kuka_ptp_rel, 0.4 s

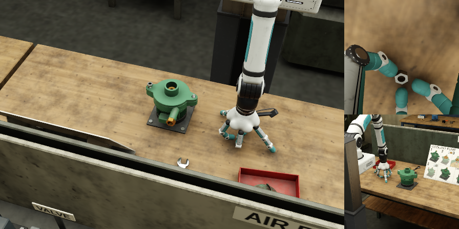R joints -7 57 109 0 15 39, 514 54 4, 0 0 -100, 85 -53 0, 29, tips 0 -22 133, 113 -37 129, 13 18 133, -13 18 133, -109 -35 133. Torso joints 830. Base. Camera 1366 54 1090, -62 -17 -76, -27 96 1

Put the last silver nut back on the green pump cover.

PTP_REL {A1 -0.01, A2 0.12, A3 -0.03, A4 -0.01, A5 -0.08, A6 0.01}
GRIP(17.7)
SET_thumb({thumb_x 0.0, thumb_y 5.0, thumb_z 0.0})
SET_middle({middle_x -2.9, middle_y -3.8, middle_z 0.1})
SET_ring({ring_x 2.9, ring_y -3.7, ring_z 0.2})
